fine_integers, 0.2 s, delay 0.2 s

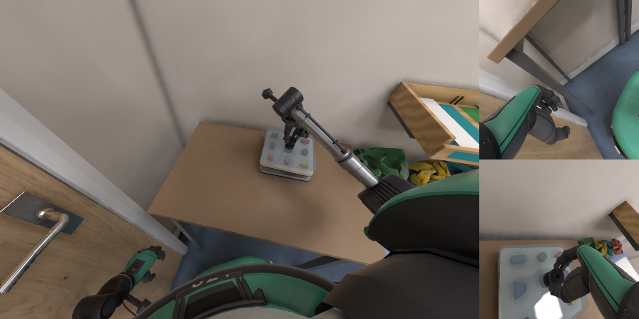R 481 -351 923, 0 0 -100, 30 -95 0, 31, tips 16 24 124, 24 68 125, 7 71 125, -10 43 56, -22 42 51. L 245 238 644, 0 1 -100, -88 47 1, 40, tips 15 -19 125, 21 -74 125, 4 -74 125, -12 -75 122, -27 -77 109. Base. Camera 105 -22 1352, 60 -19 -78, -28 -96 2
48126,-35138,92325,31043,4734,12,3083,1598,2363,12438,2400,6827,12491,655,7066,12486,-993,4257,5565,-2187,4194,5069,24509,23808,64430,-16121,26937,146,4022,1480,-1910,12459,2094,-7432,12535,413,-7431,12512,-1238,-7491,12170,-2741,-7703,10925,0,0,0

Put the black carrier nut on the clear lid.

48086,-35126,92236,29693,10311,11,4245,1500,1647,12441,2400,7559,12499,657,7720,12491,-999,4118,5705,-2115,4114,5142,24499,23801,64436,-16120,26934,146,4022,1544,-1912,12382,2091,-7475,12534,409,-7490,12485,-1241,-7510,12166,-2746,-7687,10925,1,1,-1
